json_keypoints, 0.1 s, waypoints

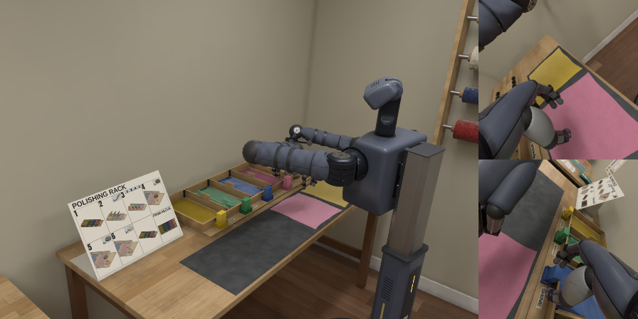R 590 -51 150, 1 0 -100, -5 100 0, 46, tips 15 17 124, 24 77 125, 7 77 125, -10 40 66, -21 39 60. L 423 -59 150, 0 0 -100, -5 100 0, 46, tips 15 -17 124, 24 -77 126, 7 -77 125, -10 -40 66, -21 -40 60. Base. Camera -730 1392 1009, 70 -61 -38, -65 -76 4
{"right": {"points": [589.0, -51.0, 269.6, 591.4, -83.8, 149.6, 588.0, -18.3, 149.6], "thumb": [14.7, 16.6, 124.5], "index": [23.9, 77.1, 125.1], "middle": [6.5, 77.3, 125.3], "ring": [-9.8, 40.4, 65.7], "little": [-21.1, 39.4, 59.7]}, "left": {"points": [422.8, -59.4, 269.8, 421.1, -26.6, 149.8, 424.6, -92.2, 149.8], "thumb": [14.9, -16.6, 124.2], "index": [23.9, -77.2, 125.5], "middle": [6.5, -77.4, 125.1], "ring": [-10.0, -40.1, 66.4], "little": [-21.0, -39.5, 59.6]}, "base": [0.0, 0.0, 0.000]}

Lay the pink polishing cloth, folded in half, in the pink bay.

{"right": {"points": [564.4, -57.8, 247.2, 566.0, -90.5, 127.1, 563.5, -24.8, 127.2], "thumb": [14.8, 16.1, 124.5], "index": [23.9, 76.7, 125.1], "middle": [6.5, 77.5, 125.3], "ring": [-9.8, 40.4, 65.8], "little": [-21.0, 39.4, 59.8]}, "left": {"points": [399.0, -72.4, 249.7, 397.3, -39.5, 129.7, 400.7, -105.4, 129.6], "thumb": [15.0, -16.1, 124.2], "index": [23.9, -77.7, 125.5], "middle": [6.5, -77.5, 125.0], "ring": [-10.0, -40.2, 65.7], "little": [-20.7, -39.5, 59.7]}, "base": [0.0, 0.0, 0.001]}
